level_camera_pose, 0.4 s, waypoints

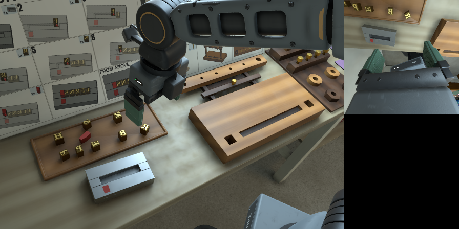R 31 439 391, 0 100 0, 69 0 72, 94. Camera 1389, 12 76 63, 99 -15 0
R508610348500600500569500572094

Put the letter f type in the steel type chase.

R498619336500600500563500578094
